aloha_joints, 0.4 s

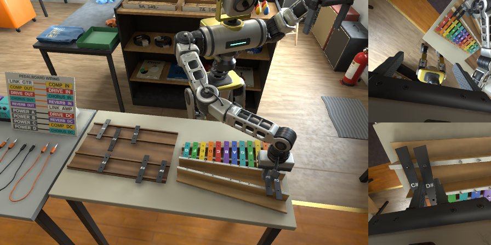R joints 76 6 -76 44 -109 88 63, 586 -83 83, 1 0 -100, -47 -89 -1, 21. L joints 147 21 -106 68 -42 115 -129, 385 122 537, 0 0 -100, 0 -100 0, 110. Torso joints 442. Base. Camera 944 -542 852, -67 24 -70, 34 94 0
[2.557, 0.362, -1.842, 1.182, -0.739, 2.006, -2.260, 1.00, 1.324, 0.112, -1.328, 0.759, -1.894, 1.530, 1.107, 0.19, 0.442, 0.000, 0.000, 0.000]

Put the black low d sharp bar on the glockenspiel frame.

[2.557, 0.362, -1.842, 1.182, -0.739, 2.006, -2.259, 1.00, 1.310, 0.105, -1.334, 0.741, -1.900, 1.509, 1.097, 0.00, 0.442, 0.000, 0.000, 0.000]
